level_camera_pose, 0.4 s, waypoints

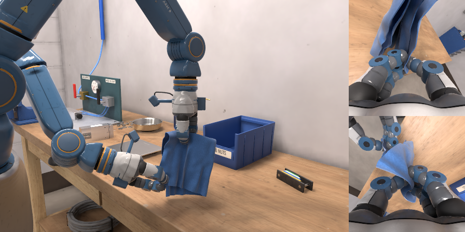R 25 213 683, -1 99 -11, 17 11 98, 0, tips 0 -7 111, 17 9 114, -17 9 114. L -35 295 622, 92 38 10, 32 -57 -75, 0, tips 0 9 112, 16 -8 115, -15 -8 114. Camera 385, 0 23 97, 100 0 0
R506553421499599489517511598000t500500500i500500500m500500500 L491574405592538510532443425000t500500500i500500500m500500500

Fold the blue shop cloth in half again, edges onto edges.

R505557421500599488504512599000t500506496i498495497m501494496 L492577403590542506535436431000t500499499i500501499m500500499
